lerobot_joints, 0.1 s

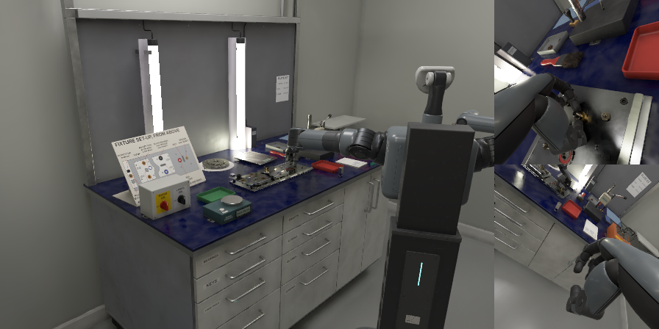R joints 68 82 -59 127 96 -52 4, 520 -122 174, 0 0 -100, 54 84 0, 10, tips 17 28 108, 26 65 109, 6 44 75, -13 40 67. L joints 42 79 -58 75 67 -40 39, 641 573 17, 0 0 -100, -93 -37 0, 6, tips 17 -29 108, 25 -59 110, 6 -45 64, -14 -43 57. Torso joints 635. Base. Camera -1460 244 733, 91 26 -32, 27 -96 0
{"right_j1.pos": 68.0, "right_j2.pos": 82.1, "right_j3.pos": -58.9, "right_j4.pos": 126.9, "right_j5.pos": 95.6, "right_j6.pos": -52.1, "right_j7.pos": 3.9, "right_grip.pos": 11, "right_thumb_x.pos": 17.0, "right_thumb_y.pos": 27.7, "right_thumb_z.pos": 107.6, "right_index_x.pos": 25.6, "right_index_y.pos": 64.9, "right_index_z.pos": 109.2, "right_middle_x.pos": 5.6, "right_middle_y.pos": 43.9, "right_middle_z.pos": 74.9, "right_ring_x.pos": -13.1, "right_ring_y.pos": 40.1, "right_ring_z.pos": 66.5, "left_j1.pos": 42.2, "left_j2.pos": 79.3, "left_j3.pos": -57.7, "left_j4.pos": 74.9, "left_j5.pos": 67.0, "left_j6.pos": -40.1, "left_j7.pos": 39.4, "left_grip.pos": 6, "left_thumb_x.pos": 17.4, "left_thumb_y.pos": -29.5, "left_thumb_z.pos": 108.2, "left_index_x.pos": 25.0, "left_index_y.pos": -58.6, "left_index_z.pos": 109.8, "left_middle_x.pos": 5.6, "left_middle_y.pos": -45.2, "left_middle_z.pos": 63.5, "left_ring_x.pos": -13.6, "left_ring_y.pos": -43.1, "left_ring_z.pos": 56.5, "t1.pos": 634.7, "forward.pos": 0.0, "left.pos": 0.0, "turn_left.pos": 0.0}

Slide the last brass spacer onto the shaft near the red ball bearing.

{"right_j1.pos": 68.0, "right_j2.pos": 82.1, "right_j3.pos": -58.9, "right_j4.pos": 126.8, "right_j5.pos": 95.5, "right_j6.pos": -52.1, "right_j7.pos": 3.9, "right_grip.pos": 10, "right_thumb_x.pos": 17.1, "right_thumb_y.pos": 27.8, "right_thumb_z.pos": 107.6, "right_index_x.pos": 25.3, "right_index_y.pos": 65.0, "right_index_z.pos": 109.2, "right_middle_x.pos": 5.6, "right_middle_y.pos": 43.8, "right_middle_z.pos": 74.6, "right_ring_x.pos": -13.2, "right_ring_y.pos": 40.2, "right_ring_z.pos": 66.2, "left_j1.pos": 42.2, "left_j2.pos": 79.2, "left_j3.pos": -57.7, "left_j4.pos": 74.8, "left_j5.pos": 67.0, "left_j6.pos": -40.1, "left_j7.pos": 39.4, "left_grip.pos": 0, "left_thumb_x.pos": 19.4, "left_thumb_y.pos": -37.5, "left_thumb_z.pos": 105.2, "left_index_x.pos": 25.0, "left_index_y.pos": -51.6, "left_index_z.pos": 105.8, "left_middle_x.pos": 5.6, "left_middle_y.pos": -45.2, "left_middle_z.pos": 63.5, "left_ring_x.pos": -13.5, "left_ring_y.pos": -43.2, "left_ring_z.pos": 56.6, "t1.pos": 634.7, "forward.pos": 0.0, "left.pos": 0.0, "turn_left.pos": 0.0}
